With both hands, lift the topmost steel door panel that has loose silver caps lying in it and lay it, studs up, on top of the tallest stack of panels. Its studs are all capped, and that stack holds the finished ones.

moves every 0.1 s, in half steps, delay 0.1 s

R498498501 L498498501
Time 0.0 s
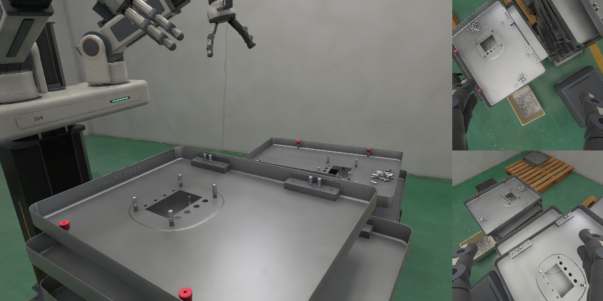C520 R472502420567569527536502407126t500425646i512574647m488574647e413468419 L506509524523595479409514462126t500575645i512426647m488426647e469463538

R504500502500502500500 L503500500
R514502502502504499500 L513502501499498498500
R534508503503508498500 L528508502495494496500
R555516508505514497500t500501500i500499500m500499500 L547514503493490493500t500499500i500501500m500501500
R574524511505518497500t500503501i500498501m500498501 L565518505490486490500t500497501i500503501m500503501
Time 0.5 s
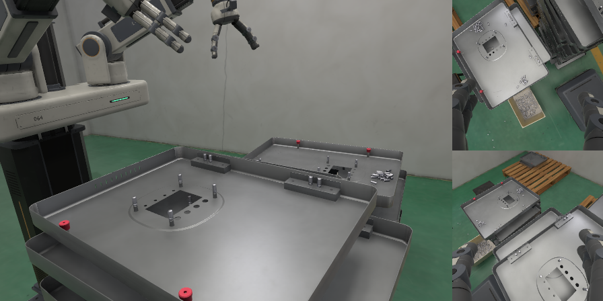C520 R478504421569568525532503405126t500425646i512574647m488574647e415470419 L511511524526594478410515459126t500575645i512426647m488426647e472464539

R584528514508522497500t500510504i500492503m500492503 L577522508489484488500t500490504i500508503m500508503
R590528519509526496500t500503500i500499500m500499500 L583524512488484487500t500497501i500501501m500501501
R592528522508526494500t500511503i500492502m500492502 L584524514488484487500t500489503i500508502m500508502
R590528526506526495500t500498497i500501498m500501498 L586524517488482487500t500502497i500500498m500500498
R588530530508526494500t500500498i500498498m500498498 L587526519488482487500t500500497i500501498m500501498
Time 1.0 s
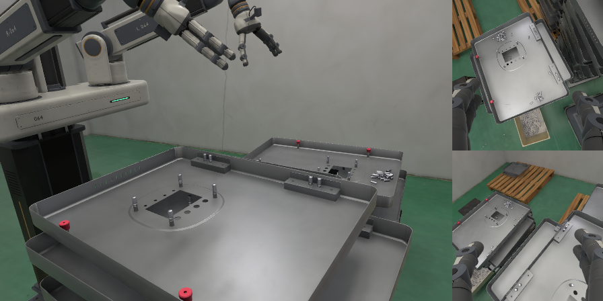C520 R502512425575565515511510401116t500434648i512567649m488567649e432477426 L533518526538588473419518445116t500566648i512433649m488433649e484471543

R586532534508528494500t500498497i500495498m500495498 L587526521488482487500t500499497i500503498m500503498
R584532538509528496500t500503499i500497499m500497499 L587526526487482485500t500492501i500505501m500505501
R581530545509528496500t500505500i500496500m500496500 L588526530487482485500t500498500i500502500m500502500
R578532550508528494500t500505500i500495500m500495500 L586528534487482485500t500497500i500504500m500504500
R571532555508528494500t500510500 L586528537487480485500t500492499i500509499m500509499
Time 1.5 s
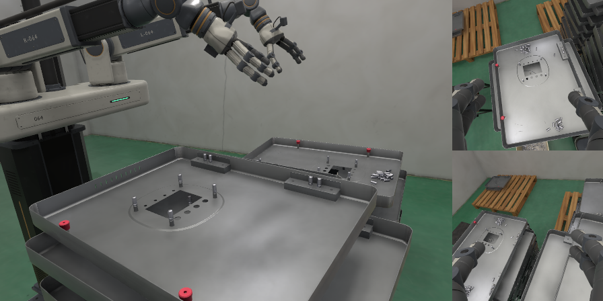C520 R526521436579561500486518403109t500436646i512563647m488563647e451486440 L558525533553580470432519430109t500563646i512436648m488436648e499481549

R566534558508526494500t500509500i500495500m500495500 L584528538487480485500t500492500i500506500m500506500
R560536560508526494500t500508500i500490500m500490500 L582528542488482487500t500493501i500505501m500505501
R555536564509528496500t500506500i500495500m500495500 L580530543488482487500t500502500i500502500m500502500
R549538568509528496500t500505500i500489500m500489500 L580532546487482485500t500495499i500510499m500510499
R544540572508526494500t500506500i500495500m500495500 L577534548487482485500t500493499
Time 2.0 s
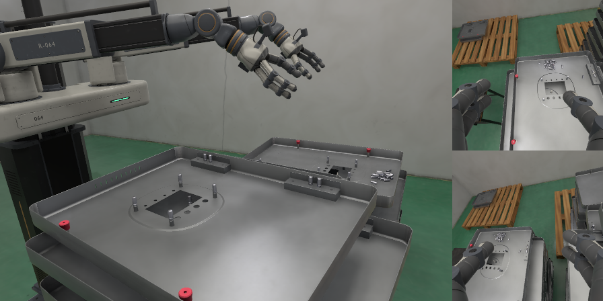C520 R543532452580558485464526411088t500448646i512553647m488553647e467495460 L582534544567569472447517417094t500556646i512445648m488445648e514493558

R538544574508526494500t500506500i500489500m500489500 L572538552488482487500t500491499i500510499m500510499
R531550574509526496500t500507500i500495500m500495500 L569542551489482488500t500492500i500505500m500505500
R524550564508522497500t500506500i500495500m500495500 L557540545492486489500t500494500i500505500m500505500
R515546548505516497500t500499500i500497500m500497500 L540538535493490490500t500502500
R505536531503510498500t500510499i500488499m500488499 L524528523495492494500t500494500i500511500m500511500
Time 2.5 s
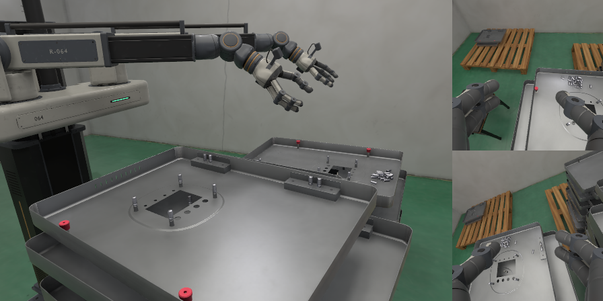C520 R553545470577557472446534423069t500456646i512543647m488543647e479507483 L601546557577558475461513409071t500545645i512456646m488456646e527507567

R500524517t500502500i500499500m500499500 L513518511t500499500i500502500m500502500
R499512506502502499500t500512498i500492499m500492499 L502508503499498498500t500496500
Rt500497500i500504500m500504500
hold
hold
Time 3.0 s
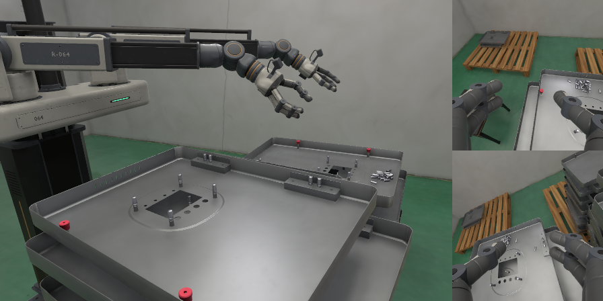C520 R553551474577557469444535425058t500462645i512537646m488537646e481513488 L603550559579556476464512407065t500542646i512460646m488460646e530514569

R497496500
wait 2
R494494499 L496492498
R494492499
L496494498
hold
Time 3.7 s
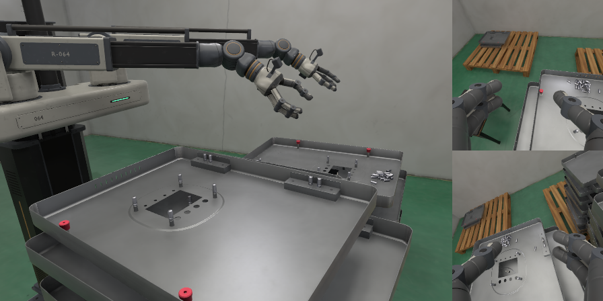C520 R553550474577557470444535425065t500458645i512540646m488540646e481512488 L603549559579556476464512407065t500542646i512459646m488459646e530513569

hold
R497498500
R496504498e500508500 L497502500e500506500
R496516498e500518500 L497514500e500518500
R497528500e500530500 L497526500e500530500
R497536500e500540500 L497536500e500540500
